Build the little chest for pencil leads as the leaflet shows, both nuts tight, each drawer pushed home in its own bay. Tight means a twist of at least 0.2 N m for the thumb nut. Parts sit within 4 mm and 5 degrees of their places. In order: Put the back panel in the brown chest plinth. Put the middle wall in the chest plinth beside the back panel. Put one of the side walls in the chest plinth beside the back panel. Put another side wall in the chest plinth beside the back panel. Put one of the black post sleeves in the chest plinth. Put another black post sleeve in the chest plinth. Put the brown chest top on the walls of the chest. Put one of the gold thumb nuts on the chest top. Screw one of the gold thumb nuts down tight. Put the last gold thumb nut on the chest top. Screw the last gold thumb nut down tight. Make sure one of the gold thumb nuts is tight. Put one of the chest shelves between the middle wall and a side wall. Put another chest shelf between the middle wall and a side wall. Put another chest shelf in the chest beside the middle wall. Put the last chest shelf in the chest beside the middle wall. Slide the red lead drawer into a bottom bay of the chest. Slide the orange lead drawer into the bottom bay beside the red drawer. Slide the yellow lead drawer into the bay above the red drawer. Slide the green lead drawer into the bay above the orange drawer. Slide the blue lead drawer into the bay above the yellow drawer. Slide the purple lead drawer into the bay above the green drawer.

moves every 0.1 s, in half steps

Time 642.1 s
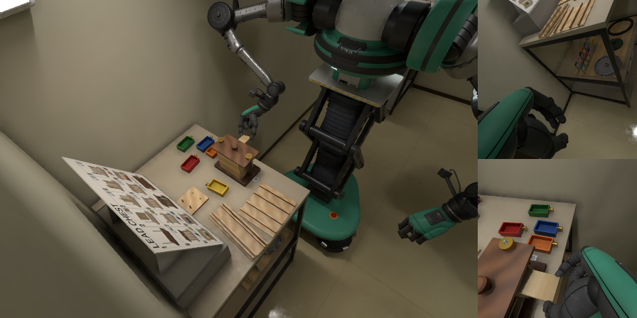C550 R490691437479576439430532564025t515519624i515574625m507545563r490542556l478542551e476604505 L615705334500600499598500518013t515467624i524439625m507439625r490460566l479461560e681643405

R498500498
hold
hold
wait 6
R500498498502500502500
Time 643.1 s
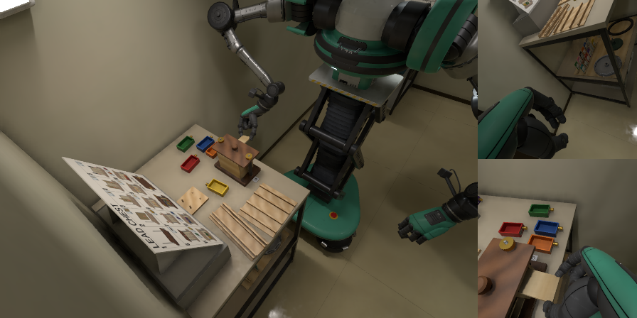C550 R490691437479576439430532564025t515519624i515574625m507545563r490542556l478542551e476604505 L615705334500600499598500518013t515467624i524439625m507439625r490460566l479461560e681643405

R495498495
R491500489502500504500
R488502487503500506500
R490502485505500505500
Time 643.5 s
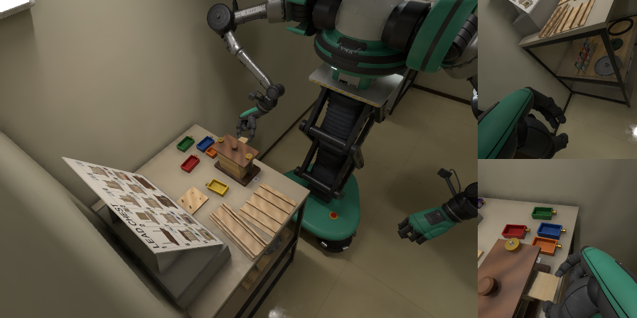C550 R488691435477577441429528564025t515519624i515574625m507545563r490542556l478542551e475605502 L615705334500600499598500518013t515467624i524439625m507439625r490460566l479461560e681643405

R488500483505500505500
R490500483505500505500
R490502487507500507500
R493502489507500507500
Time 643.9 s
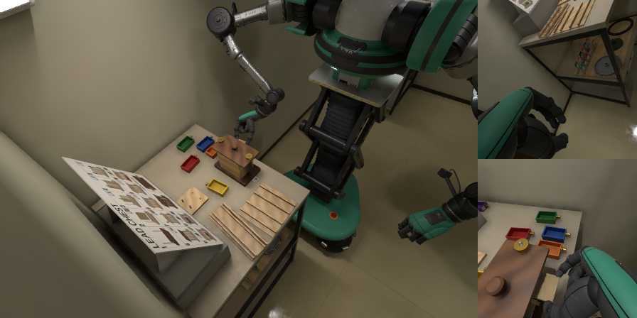C550 R486692432473579444428522566025t515519624i515574625m507545563r490542556l478542551e475606497 L615705334500600499598500518013t515467624i524439625m507439625r490460566l479461560e681643405

R493502491507500509500
R493502493509500511500
R495502493509500511500
R497504490509500511500
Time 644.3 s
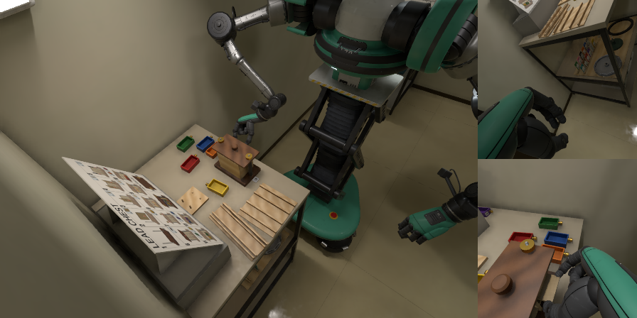C550 R484692430467580449426512567025t515519624i515574625m507545563r490542556l478542551e475607491 L615705334500600499598500518013t515467624i524439625m507439625r490460566l479461560e681643405

R497504490509500511500
R497504492509502511500
R497502494507502509500
R497502494505500505500
